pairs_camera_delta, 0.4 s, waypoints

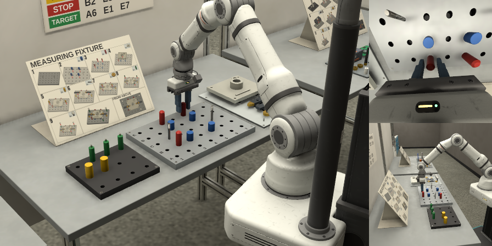R -5 -57 1966, 1 88 47, -75 32 -58, 32. Camera 949, 0 -88 -48

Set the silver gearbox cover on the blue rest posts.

position x=+24 y=-75 z=-13 rotation rx=+0.1 ry=-0.1 rz=+0.4 grip=+34
